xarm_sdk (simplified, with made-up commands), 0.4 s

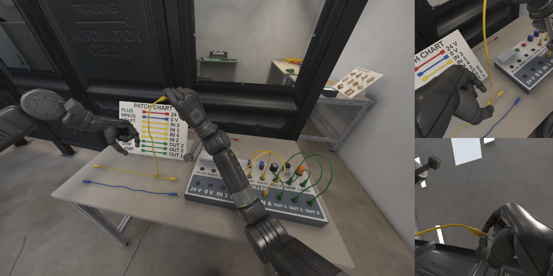R 526 126 1232, 65 70 30, -50 10 86, 1, tips 17 34 106, 19 55 108, 7 45 63, -10 43 56, -22 42 51. L 462 263 1068, -18 -29 -94, -87 49 1, 17, tips 15 -24 124, 15 -69 125, 7 -43 74, -10 -40 66, -21 -39 59. Base. Head 0 34. Camera 106 2 1383, 79 0 -61, 0 -100 0
right.set_servo_cartesian([525.7, 126.5, 1231.5, 70.9, 24.7, 129.1])
right.set_gripper_position(9)
right.move_thumb(17.2, 34.4, 106.3)
right.move_index(18.5, 55.4, 108.5)
right.move_middle(6.7, 45.3, 62.7)
right.move_ring(-9.8, 42.7, 56.3)
right.move_little(-22.1, 42.2, 51.2)
left.set_servo_cartesian([462.3, 262.6, 1068.3, 179.2, -19.9, -118.8])
left.set_gripper_position(150)
left.move_thumb(14.8, -24.2, 124.0)
left.move_index(15.0, -69.1, 124.9)
left.move_middle(6.6, -43.2, 74.1)
left.move_ring(-9.8, -39.9, 65.9)
left.move_little(-21.5, -38.8, 59.2)
base.move(0.0, 0.0, 0.0)
head.move(-0.1, 34.5)

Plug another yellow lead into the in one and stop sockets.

right.set_servo_cartesian([544.8, 181.6, 1238.4, 71.0, 24.7, 129.1])
right.set_gripper_position(0)
right.move_thumb(19.2, 49.4, 97.9)
right.move_index(21.9, 41.1, 98.9)
right.move_middle(6.7, 44.9, 63.6)
right.move_ring(-9.8, 42.8, 56.1)
right.move_little(-21.6, 41.8, 51.5)
left.set_servo_cartesian([504.1, 296.2, 973.6, 179.5, -20.0, -111.4])
left.set_gripper_position(146)
left.move_thumb(14.9, -24.1, 124.0)
left.move_index(14.9, -69.2, 124.9)
left.move_middle(6.6, -43.2, 74.2)
left.move_ring(-9.8, -39.9, 65.6)
left.move_little(-21.4, -38.8, 59.4)
base.move(0.0, 0.2, 0.0)
head.move(-0.2, 34.5)
